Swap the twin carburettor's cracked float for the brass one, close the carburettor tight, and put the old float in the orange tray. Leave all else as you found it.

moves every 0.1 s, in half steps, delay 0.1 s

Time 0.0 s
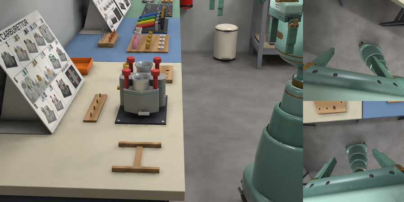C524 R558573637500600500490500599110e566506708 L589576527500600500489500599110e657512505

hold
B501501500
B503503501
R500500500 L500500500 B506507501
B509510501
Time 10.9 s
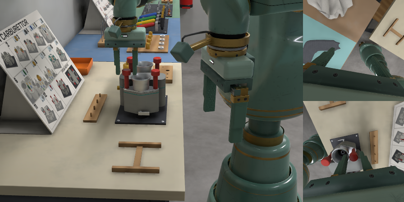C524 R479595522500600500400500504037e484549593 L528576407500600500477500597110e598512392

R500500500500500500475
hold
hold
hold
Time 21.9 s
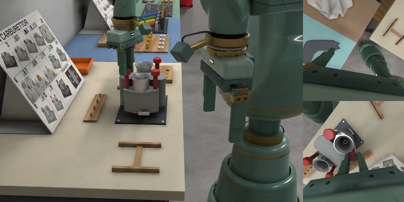C524 R479594521500600500462500407023e482536594 L528576407500600500477500597110e598512392

R500496500500398500500
R502494499498398501500
R502494499498398501500e499480498
R502494499498398501500
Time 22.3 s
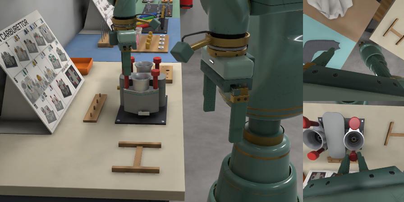C524 R479594521500600500538500407023e481531593 L528576407500600500477500597110e598512392

R500494497498398501500
R500494500500398500500
R500494500500398500500
R502494499500398500500
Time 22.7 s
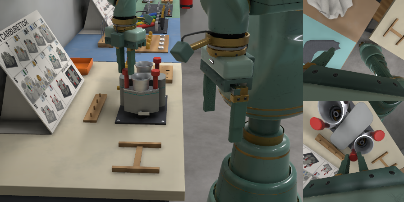C524 R479594522500600500595500469023e481526593 L528576407500600500477500597110e598512392

R502494499500398500500
R500494500500398500500
R500492500500398500500
R500492500500398500500
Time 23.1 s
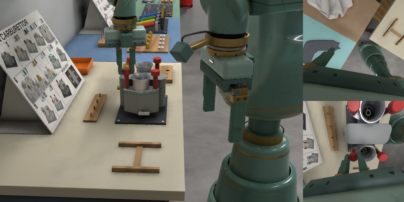C524 R479594522500600500593500536023e481521592 L528576407500600500477500597110e598512392

R500492500500398500500
R502492499500398500500
R502492499500398500500
R502492499500398500500
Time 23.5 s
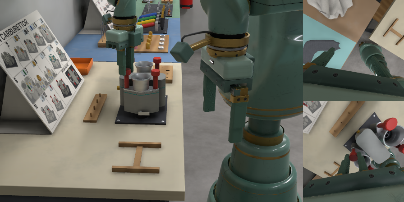C524 R479594522500600500542500591023e481517590 L528576407500600500477500597110e598512392

R502492499500398500500
R502492499500398500500
R502492499500402500500
R502490499500420500500
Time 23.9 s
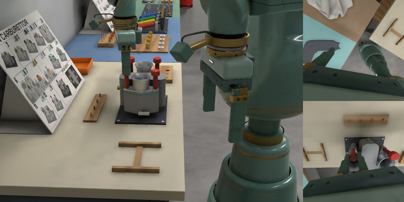C524 R479594522500600500459500591023e482513589 L528576407500600500477500597110e598512392

R500490500500442500500
R500490500500468500500
hold
hold
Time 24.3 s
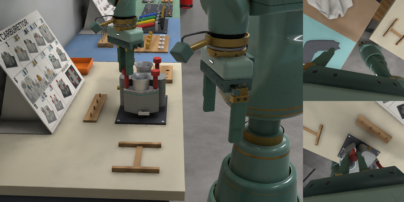C524 R479594522500600500435500576023e482512589 L528576407500600500477500597110e598512392

hold
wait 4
R500490500500500500508
R500488500
R500486500
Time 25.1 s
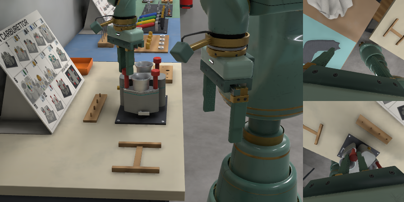C524 R478594522500600500435500576024e482512589 L528576407500600500477500597110e598512392

R500486500
R500486500
R500488500500500500508
R500490500
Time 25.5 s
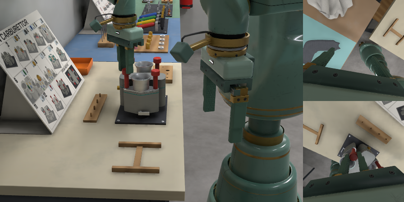C524 R478592521500600500435500576024e482511589 L528576407500600500477500597110e598512392

hold
hold
hold
R500496500500500500514
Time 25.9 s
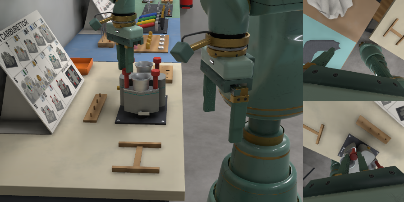C524 R478592521501600500435500576024e482511589 L528576407500600500477500597110e598512392

R500496500500500500509
hold
hold
R503502500
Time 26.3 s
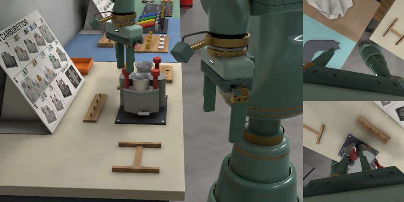C524 R478591521500600500435500576033e482511589 L528576407500600500477500597110e598512392

R502508503
R502512503
R502514503
R502510503
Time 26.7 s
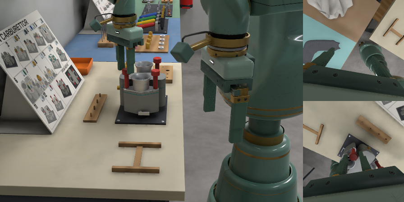C524 R478593522501600500435500576033e482512589 L528576407500600500477500597110e598512392

hold
hold
R500498500500500500495
hold
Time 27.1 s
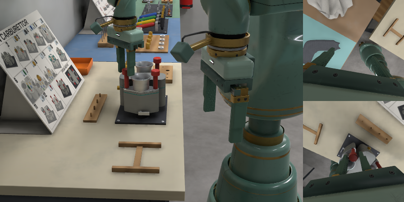C524 R478594522501600500435500576028e482513589 L528576407500600500477500597110e598512392

R502500499500500500495
hold
R500500500500500500495
hold
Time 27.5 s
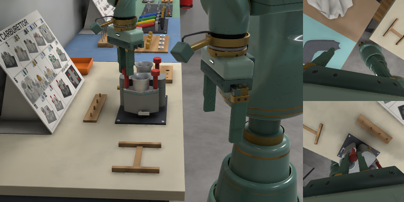C524 R479594522501600500435500576024e482513589 L528576407500600500477500597110e598512392

hold
hold
hold
R500498500
R500496500
R500494500
R500492500
R500490500
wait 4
R500494500498500501504
R500498500498500501514
R500498500500500500512
R501500502
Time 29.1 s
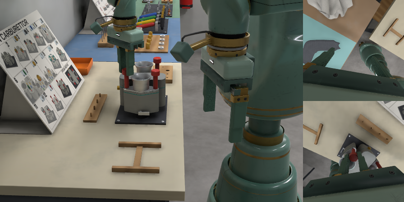C524 R478594522500600500435500576037e482513589 L528576407500600500477500597110e598512392

hold
R501502502500504500500
R501500502500522500500
R503498500500542500500
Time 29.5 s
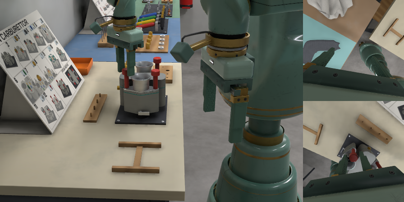C524 R478594522501600500438500578035e482513589 L528576407500600500477500597110e598512392

R502498499500568500500e498516507
R500500500501588502500
R500502500500596500500
R500500500500596500500
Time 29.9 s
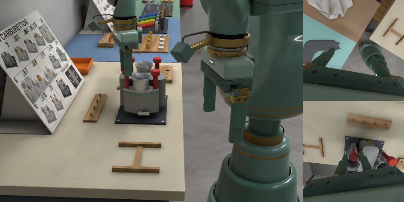C524 R479594522500600500488500599035e481516590 L528576407500600500477500597110e598512392

R501498502500596500500
R501498502500598500500
R500500500500598500500
R500500500500596500500
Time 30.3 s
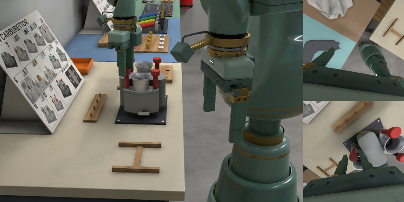C524 R479594522501600500558500582035e481520591 L528576407500600500477500597110e598512392

R501498502501596502500
R503500500501598502500
R502500499498598501500
R500500500498596501500
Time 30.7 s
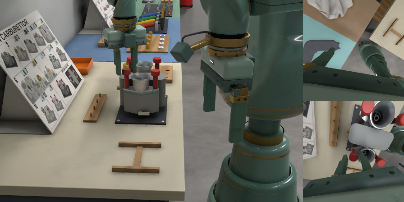C524 R479594521500600500598500522035e481523592 L528576407500600500477500597110e598512392

R501500502500596500500
R501500502500598500500
R500500500500598500500
R501498502500596500500
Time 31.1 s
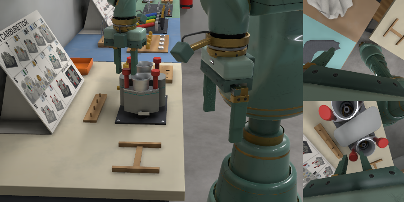C524 R479594521500600500582500443035e481528593 L528576407500600500477500597110e598512392

R501498502500596500500e501528504
R500498500500598500500
R500500500500598500500
R500500500500596500500
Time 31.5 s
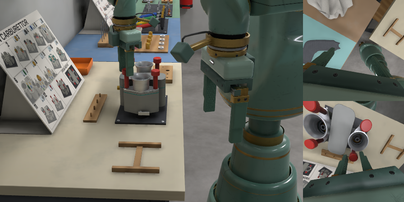C524 R479594521500600500531500405035e481533594 L528576407500600500477500597110e598512392

R503500500500596500500
R501500502500598500500
R501500502500598500500
R500500500502596499500
